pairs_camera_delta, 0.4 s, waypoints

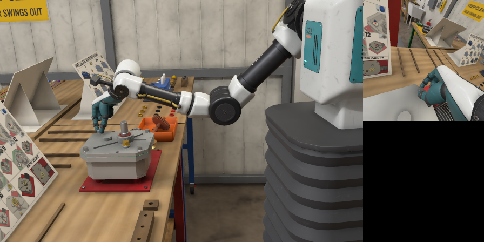R -271 25 1271, -12 98 17, -69 -21 70, 0, tips 15 37 124, 17 59 125, 6 44 65, -10 41 57, -21 41 52. Base. Camera 1442, -4 -94 -32

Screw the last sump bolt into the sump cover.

position x=+0 y=+1 z=-2 rotation rx=-1.2 ry=+42.5 rz=+25.2 thumb thumb_x=+3 thumb_y=+18 thumb_z=-7 index index_x=+2 index_y=-16 index_z=-6 middle middle_x=+0 middle_y=+1 middle_z=-2 ring ring_x=+0 ring_y=+1 ring_z=-1 little little_x=+0 little_y=+0 little_z=-1 | base forward=+0 left=+0 turn_left=+0.0
